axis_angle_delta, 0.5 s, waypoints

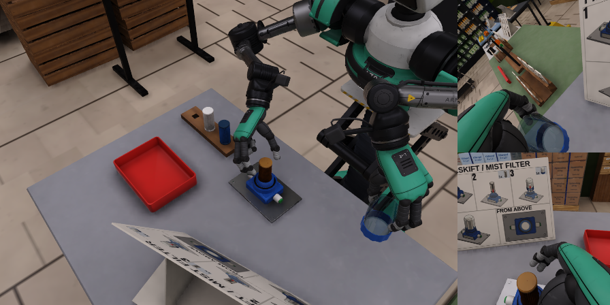R 519 13 111, 0 64 -77, 100 0 0, 64, tips 15 7 124, 24 87 125, 6 87 125, -10 40 66, -21 39 60. L 470 310 213, 0 0 -100, -17 -99 0, 47, tips 15 -13 124, 24 -75 125, 6 -74 125, -10 -43 56, -22 -42 50. Base. Camera 904 468 809, -36 -57 -74, -82 57 -5

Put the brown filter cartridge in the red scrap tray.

right position: 0.0 0.4 -0.5; rotation: 0.24 -0.57 -0.78 0.1; gripper: 5.4; thumb: 0.0 0.5 0.0; index: 0.0 -0.5 0.0; middle: 0.0 -0.5 0.0; ring: 0.0 0.0 0.0; little: 0.0 0.0 0.0
left position: 0.0 0.0 0.0; gripper: 3.2; thumb: 0.4 -4.6 -1.5; index: -0.3 2.4 -0.6; middle: -0.1 2.2 -0.8; ring: 0.0 0.0 0.0; little: 0.0 0.0 0.0
base: 0.0 0.0 0.0
